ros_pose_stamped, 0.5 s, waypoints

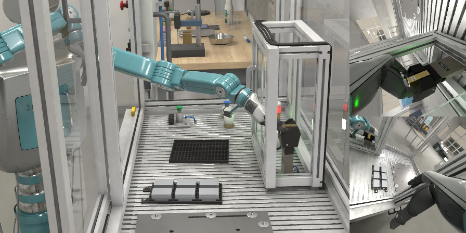R 408 34 343, 0 0 -100, 100 0 0, 96, tips 15 -12 123, 21 106 124, 4 106 125. L 782 473 176, 56 66 -50, -76 65 0, 19, tips 15 -23 124, 15 -71 125, 7 -44 74. Camera 1726 -880 818, -68 64 -35, 69 72 -4
right_pose: {position: {x: 0.4082, y: 0.0337, z: 0.3428}, orientation: {x: -0.707, y: -0.707, z: 0.000, w: 0.000}}
right_gripper: {position: 0.0960}
right_thumb: {thumb_x: 0.0150, thumb_y: -0.0119, thumb_z: 0.1231}
right_index: {index_x: 0.0212, index_y: 0.1056, index_z: 0.1243}
right_middle: {middle_x: 0.0040, middle_y: 0.1062, middle_z: 0.1253}
left_pose: {position: {x: 0.7815, y: 0.4730, z: 0.1756}, orientation: {x: -0.362, y: 0.787, z: 0.210, w: 0.454}}
left_gripper: {position: 0.0189}
left_thumb: {thumb_x: 0.0152, thumb_y: -0.0233, thumb_z: 0.1242}
left_index: {index_x: 0.0149, index_y: -0.0708, index_z: 0.1251}
left_middle: {middle_x: 0.0066, middle_y: -0.0437, middle_z: 0.0743}

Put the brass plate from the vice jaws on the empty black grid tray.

right_pose: {position: {x: 0.4082, y: 0.0342, z: 0.3429}, orientation: {x: -0.707, y: -0.707, z: 0.000, w: 0.000}}
left_pose: {position: {x: 0.7810, y: 0.4733, z: 0.1759}, orientation: {x: -0.362, y: 0.787, z: 0.210, w: 0.453}}
left_gripper: {position: 0.0083}
left_thumb: {thumb_x: 0.0149, thumb_y: -0.0309, thumb_z: 0.1242}
left_index: {index_x: 0.0150, index_y: -0.0629, index_z: 0.1252}
left_middle: {middle_x: 0.0066, middle_y: -0.0438, middle_z: 0.0744}
